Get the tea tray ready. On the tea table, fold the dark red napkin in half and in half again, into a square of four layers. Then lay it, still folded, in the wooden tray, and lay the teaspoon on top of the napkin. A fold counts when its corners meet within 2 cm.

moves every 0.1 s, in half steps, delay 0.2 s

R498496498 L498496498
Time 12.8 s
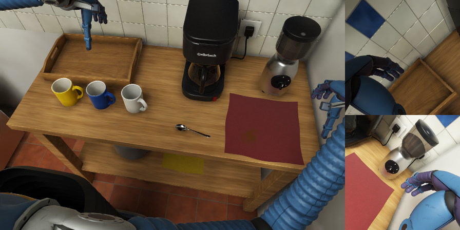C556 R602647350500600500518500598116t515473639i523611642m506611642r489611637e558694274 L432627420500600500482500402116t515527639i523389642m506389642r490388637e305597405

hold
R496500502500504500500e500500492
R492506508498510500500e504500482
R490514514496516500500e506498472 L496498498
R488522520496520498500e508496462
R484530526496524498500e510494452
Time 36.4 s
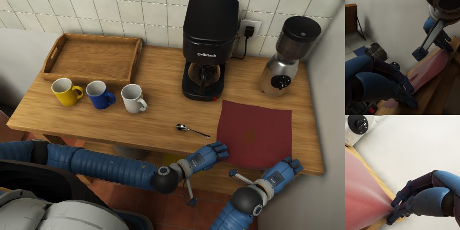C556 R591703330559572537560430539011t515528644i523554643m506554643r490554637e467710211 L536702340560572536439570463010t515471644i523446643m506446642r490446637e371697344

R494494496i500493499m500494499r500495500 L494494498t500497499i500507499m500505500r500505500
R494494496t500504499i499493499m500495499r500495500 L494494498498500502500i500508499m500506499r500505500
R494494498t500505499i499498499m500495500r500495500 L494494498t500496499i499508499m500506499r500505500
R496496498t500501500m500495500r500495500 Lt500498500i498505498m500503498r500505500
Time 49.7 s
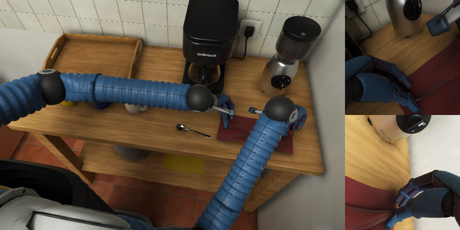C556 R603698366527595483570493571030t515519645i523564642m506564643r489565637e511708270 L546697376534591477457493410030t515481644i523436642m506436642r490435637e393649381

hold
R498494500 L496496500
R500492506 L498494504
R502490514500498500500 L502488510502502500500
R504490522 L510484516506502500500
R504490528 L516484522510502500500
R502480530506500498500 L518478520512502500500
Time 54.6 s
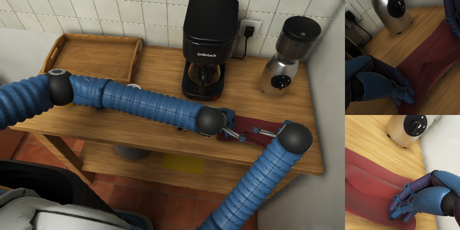C556 R588698352500600500559500581000t515536643i523544643m506544642r489542638e503712260 L545699362519598491456500410000t515464644i523454643m506454642r490454638e403645378

Ri497491496 Lt501487498i498508496m500505498
R498498498t501514498 L498498498t502487499i498508497
hold
Lt501486499i498508497
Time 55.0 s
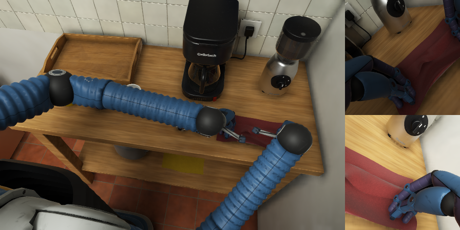C556 R589699352500600500559500581000t515537643i524543643m506544643r489542637e503712260 L545699362519598491456500410000t514463643i523455642m506455642r490458638e403645377

hold
Rm500494497
hold
R498496500t501510500i498495497m500498498r500504501 L498498500t501491500i498504498m500502499r500496501
R500496502t500488505i503516502m500511501r500516503 L500498502t500513504i501485502m500484502r499484503
R502496504t500461502i503539502m501545503r500545502 L500498504t500535502i502466502m501460502r499455502
R502496504t500451496i501547500m501549501r500547499 L502500504t500550495i500452499m501457500r500453499
R502502504t501456491i499529498m499533497r501532497 L502502504t501547491i499466498m499469498r501464496
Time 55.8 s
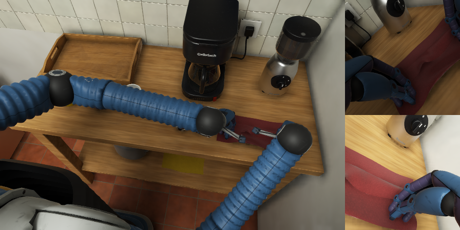C556 R589699352500600500559500581000t515536645i524547643m506546643r489548639e503712260 L545699362519598491456500410000t515463646i524452643m506452643r489452639e403646377

R502500504t501479493i497517497m499513496r501514497 L500502504i498482498m498477496r502480495
R502496504t500494498r500505499 L500498506t500510497i499495499m498483496r501488497
R500494504t500501501i498506499 L500496506t499500501m499488497r500499500
R500494504502500500500t500502502i499501500m500501500 L500496504m500499500r499504502
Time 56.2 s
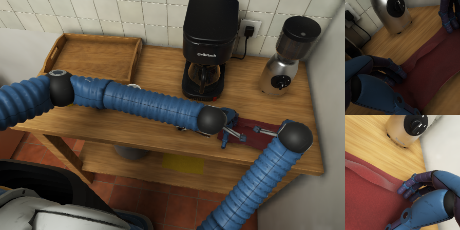C556 R590699353500600500559500581093t515484640i525592643m506594642r490595638e504712261 L546700363519598491456500410096t516516640i524405643m506406642r490402637e404645377

R502494504t500501499 L500498504502500498500t499498500m501507503
R502496504t500500498 L500498504t500498499m501508503
R502498504 L500498506m500506501r500501500
R502498504 L502500506m500504501
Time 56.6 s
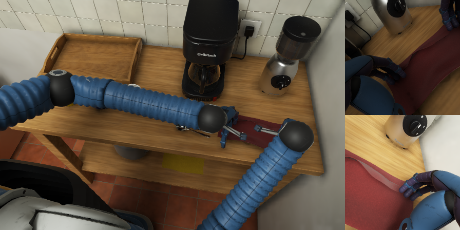C556 R590699354500600501559499581095t515486642i523596642m506596642r489597638e504711262 L546700365519598491456501410100t515516641i523404642m506398641r489402637e404645377

R502498504502500498500 L502500504m500503500
R502500504 L500498504m500502501
R500502504 L500498504
R502500504 L500498504m500499501
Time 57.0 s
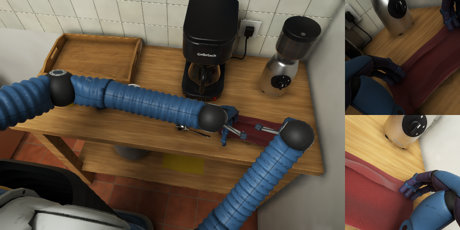C556 R591700356501600501559498581094t515487641i523596642m506596642r489597638e505711263 L547700366520598492456502410094t515513641i523404642m506404642r489403637e404645377

R502500504 L500500506500500500500
R502500504 L502500506m500497500
R502498504m500501500 L502500506
R502498506 L500498506500500500500m499496501
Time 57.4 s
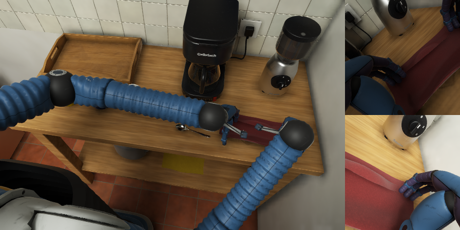C556 R592700357501600502559498581094t515487641i523596642m506596642r489597638e505711263 L547700367520598492456502410093t515513641i523404642m506406642r489403637e404645377

R502500506i501501500 L500498506
R502498504 L500500506m499497501
R502498502500500500500 L500500506
R502498504i500501500 L500500506m500497500
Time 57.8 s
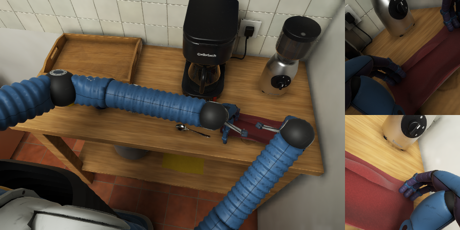C556 R593700358501600502559498581094t515487641i523596642m506596642r489597638e505711264 L548700369520598493456502410094t515513641i523404642m506404642r489403637e405645377

R502498504 L500498506500500500500
R502500504t499500501i500501500m500501501 L500498504
R502498504m500502501 L500500504
R502498504500500500500t499501501 L500498504
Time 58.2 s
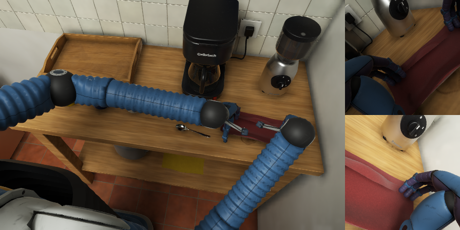C556 R594700359501600502559497581095t515486641i523596642m506596642r489597638e506711265 L549700370520598493456503410095t515513641i523404642m506403642r489403637e405645377

R502498504t500502500 L502498506
R504498504 L502500506m499499501
R504498504500500498500t500503500 L500500506
R502498504m499502500 L500498504500500500500m499499501
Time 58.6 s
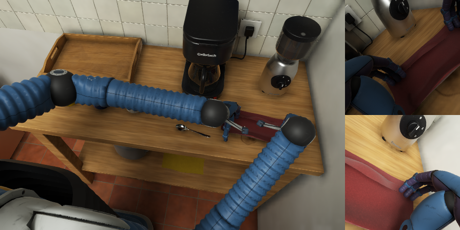C556 R594700360501600503559497581096t515485641i523597642m506596642r489597638e507710266 L549700371520598493456503410095t515513641i523404642m506403642r489403637e405644376

R502498504i500499500 L500500506
R502498502502500500500 L500500504
Rt501502501
R500498500
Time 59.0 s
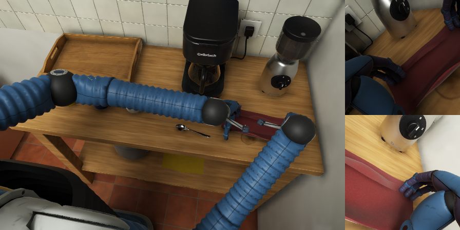C556 R595700361502600502559497581096t515486641i523597642m506597642r489597638e507710266 L550700373520598494456503410095t515514641i523404642m506404642r489403637e406644376

Rm501500500
hold
Rt501502500i500498500m500499500r500499500 L498498498t500499501i500502500m500501500r500502500
R498488498t500503502i500495500m500495500r500495500 L498488500t500497502i500505500m500505500r500505500
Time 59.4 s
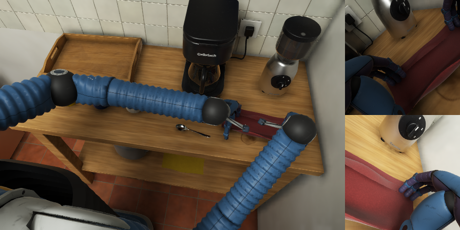C556 R595700362502600503559497581096t515485641i523596642m506597642r489597638e508710267 L550700373520598494456503410095t515514641i523404642m506404642r489403637e406644376

R498476498t500507501i500492500m500492500r500492500 L496476500500498498500t500491501i500508500m500508500r500508500
R496466498502500498500t500510500i500490500m500490500r500490500 L496468500t500489500i500510500m500510500r500510500
R496464498t500511500i500489500m500490500r500490500 L496466500t500490500i500510500m500511500r500510500
R498472498502500498500i500489500m500490500r500489500 L498474502502500500500t500495500i500511500m500511500r500510500
R498482500t500506498i500490500m500489500r500489500 L498482502t500496498i500511500m500511500r500511500
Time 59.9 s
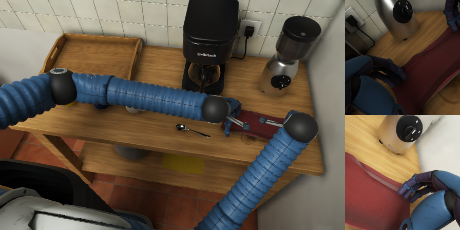C556 R595697362502600503559496581080t515493642i523588642m506589642r489589638e509709267 L550697373521598494456503410078t515505643i523412642m506412642r489412637e405643377

R498488500t500506499i500490500m500489500r500489500 L498488502t500495499i500511500m500510500r500511500
R498488500500500498500t500505500i500490500m500489500r500490500 L498490504t500495500i500510500m500510500r500511500
R498492500t500507501i500489500m500490500r500490500 L498492504502500498500t500492501i500510500m500510500r500510500
R498494500502500498500t500509501i500489500m500490500r500490500 L498494502t500490501i500510500m500511500r500510500e508492498
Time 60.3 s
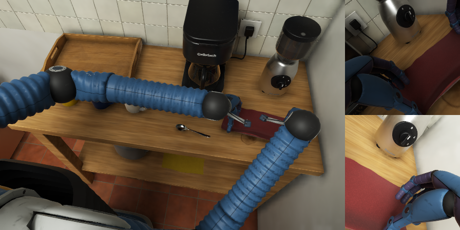C556 R595693362503600504559495581059t515500643i523574642m506575642r489574638e510709268 L550693374521598495456504410059t515500643i523427642m506426642r489426637e405642378

R500496500t500510501i500490500m500489500r500489500 L498496502t500490501i500511500m500511500r500510500
R500494502t500511501i500495500m500494500r500495500 L500496502502498500500t500489501i500505500m500505500r500505500
Rt500511501i500497500m500495500r500496500 Lt500489501i500504500m500503500r500504500
R498496500502500500500t500512500 L500496502t500489500
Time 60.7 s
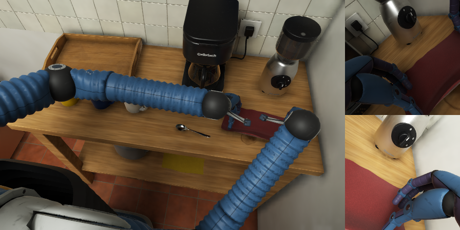C556 R596693362504600505559494581035t515510644i523560642m506562642r489561638e510709268 L550693375521598495457505410034t515489644i523440642m506440642r489439638e405641379

R498496500t500501500i499498500 L498496502502500498500t500499500i500502499m500502499r500501500
R498496500502500498500t500504500i499496499m500498499 L498494502t500495500i499504498m500503498
R498496502t500501500i500499500m500500499 L498496502t500499500i500499500m501500500
Rt500504500i500501500 Lt500496500m500499501
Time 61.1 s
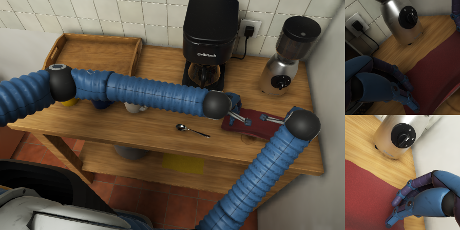C556 R596693363504600506559493581019t515522645i523557642m506557642r489557638e510709268 L551693376521598497457506410019t515477645i523444642m506443642r490443637e405641378

R500496500t500500499i500501500 L498496502t500499500i500499501m500499501
R500496500502500498500t500505500i500498499m500498500 L500496502502500500500t500494500i499504499m500502499
R498498500t500502500i500501500m500500501 L500500502t500499499i500500501m501500500
R498504500t500503500i500499500m500500501 L498504502502500498500t500498500i500501500m500501500
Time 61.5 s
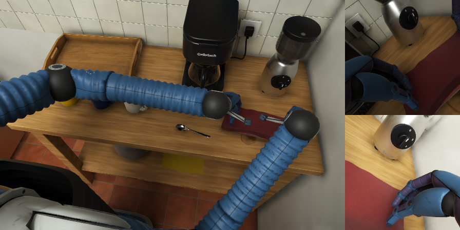C556 R596693363505600506559492580017t515524644i523556642m506557641r489557638e509709268 L551693377522598497457507410017t515475645i523444642m506444642r490443638e405641378

R498506500t500500499i500502501 L498506502t500501500i501498501m500499501
R498506500 L498506502
R498504500502500500500t500499500 L498504502m500499500
R500506500 L498506502i500499500
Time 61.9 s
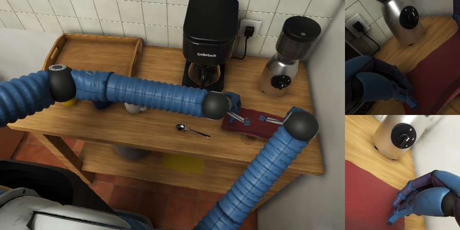C556 R596694364505600507559491580013t515527644i523555642m506556642r489557638e508709268 L551694377522597498457508410013t515473645i523445642m506444642r490443638e405641378

R500510500 L498510500502500500500
R498512500500500498500 L498512500
R498514500 L500514500
R498512500 L498514500
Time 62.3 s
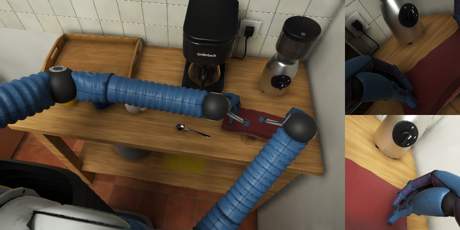C556 R597696364505600508559491580014t515527644i523556642m506556642r489557638e507710267 L551696378522597499457509410014t515473645i523444642m506444642r490443638e405642378

R498508500 L498508498
hold
L498500498
Lt499501500
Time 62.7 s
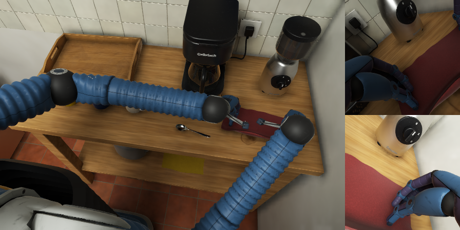C556 R597699364506600507559490580015t515526644i523556642m506556642r489557638e506710266 L551699378522597499457509410014t515473645i523444642m506443642r490443638e405644377

hold
R498500498
hold
L498500500t499502499
hold
hold
L498500498
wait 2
R498500500502500500500
R498500496 L498500494502502496500t499503500
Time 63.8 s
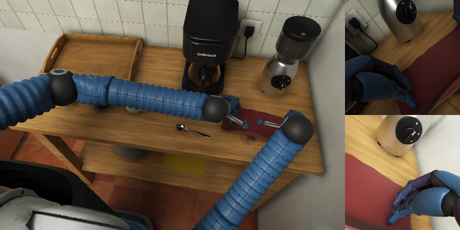C556 R597699364506600507559491580014t515527644i523556642m506556642r489557638e506710266 L551700378522597499457509410014t515472644i523444642m506443642r490443638e406644376

R500500494502500502500 L498500490504506494500
R502500488504498502500 L496500480504514492500
R502500484506496504500 L496500472504520488500t500504500
R502500482506496504500t499498500 L496500468506522486500
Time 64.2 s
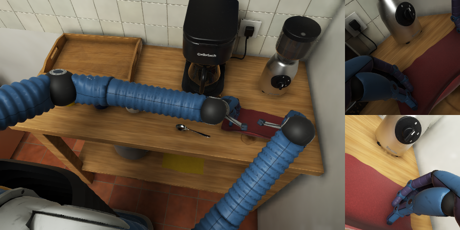C556 R597699364505600509559490580014t516528644i523556642m506556642r489557638e506710266 L552699377525597500455511411014t514472644i523444642m506443642r490443638e405644377

R504500484506496504500 L498500466506522486500
R504500484506496504500t498497500 L496500466504522486500t500504500
R504502484506496504500t498497500 L496502464502524484500t501504500
R502502486506496506500t498497500 L496502462502524484500
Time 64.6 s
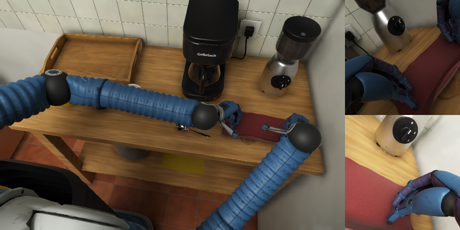C556 R598699361502599513557488582013t516528644i523556642m506556642r489557638e506710264 L552699371533594499443519420014t514473644i523444642m506443642r490443638e399647379

R502502486506496506500t498496500 L494500460502522484500
R502502488504496504500 L494500458500522486500t500505500
R500504488504496504500 L494500456500520486500
R498504490506496504500t498495500 L494500456500516488500
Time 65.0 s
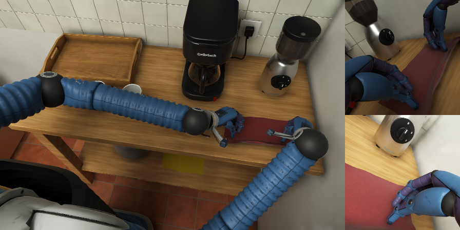C556 R598699359498599517555487583013t515528644i523556642m506556642r489557638e506710263 L552699363543590494433527430014t516473644i523444642m506443642r490443638e393650380

R496502490506498504500 L494500454500514492500t499504499
R494502494504498504500 L494498456500512494500
R492502496504498504500t498494500 L494498456500510494500t498504499
R488502504504496504500 L494498458500508494500
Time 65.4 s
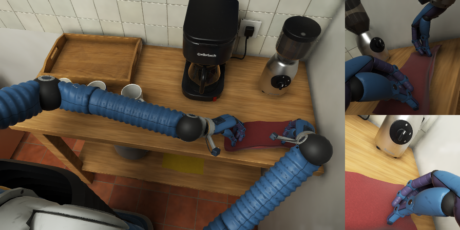C556 R598699357495598521554485583013t515528644i523556642m506556642r489557638e506711261 L551699354547587489428531438015t516473644i523444642m506443642r490443638e390654379

R482500510504496502500t500494500 L494498460500508496500
R484500514 L494498472500506496500
R488500512502500502500 L496498486500504498500
R492500508502500502500t502499500
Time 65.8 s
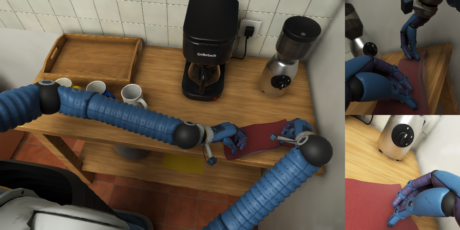C556 R596699359492597523552485584017t513524644i523556642m506556642r489557638e505711262 L551699346550586486425534443014t515473644i523444642m506443642r490443638e388658378

Rt502501500 L498498496
Rt502502500
Rt502502500
Rt501502500 Lt500506500
R496498500t501502500
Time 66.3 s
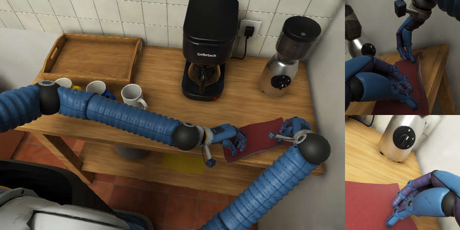C556 R595699360491597523552484584018t515524644i523556642m506556642r489557638e505711263 L550699345550585486425534444014t515473644i523444642m506443642r490443638e388658378

hold
Rt500502500
hold
R496498502 Lt499503499
R494498508t500502500 L498500498502502498500
R490498518502498500500 L498500496
R484498528 L498500496500504498500
